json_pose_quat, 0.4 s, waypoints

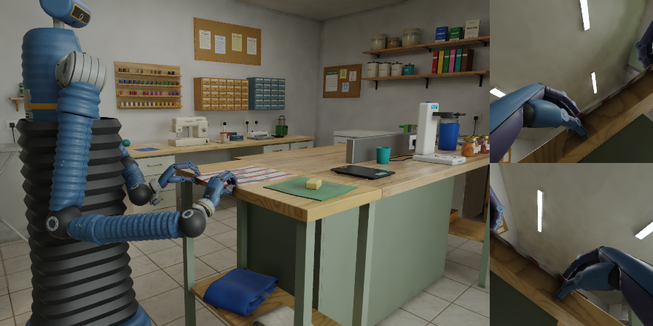R 385 -594 903, 93 33 -18, 17 6 98, 26, tips 15 22 144, 23 62 142, 6 64 142, -10 62 138. L 385 -360 902, 92 -34 -18, -17 7 -98, 25, tips 15 -22 144, 23 -61 142, 6 -62 142, -10 -62 137. Camera -319 -1562 1210, 62 77 -17, 78 -62 0
{"right": {"position": [0.385, -0.594, 0.903], "rotation": [0.368, 0.443, 0.628, 0.524], "gripper": 0.026, "thumb": [0.015, 0.022, 0.144], "index": [0.023, 0.062, 0.142], "middle": [0.006, 0.064, 0.142], "ring": [-0.010, 0.062, 0.138]}, "left": {"position": [0.385, -0.360, 0.902], "rotation": [0.365, -0.439, 0.632, -0.524], "gripper": 0.025, "thumb": [0.015, -0.022, 0.144], "index": [0.023, -0.061, 0.142], "middle": [0.006, -0.062, 0.142], "ring": [-0.010, -0.062, 0.137]}}

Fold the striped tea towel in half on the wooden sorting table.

{"right": {"position": [0.384, -0.594, 0.909], "gripper": 0.011, "thumb": [0.015, 0.028, 0.144], "index": [0.023, 0.055, 0.142], "middle": [0.006, 0.055, 0.142], "ring": [-0.010, 0.056, 0.138]}, "left": {"position": [0.384, -0.359, 0.907], "gripper": 0.000, "thumb": [0.016, -0.043, 0.143], "index": [0.022, -0.049, 0.138], "middle": [0.006, -0.055, 0.140], "ring": [-0.010, -0.054, 0.138]}}
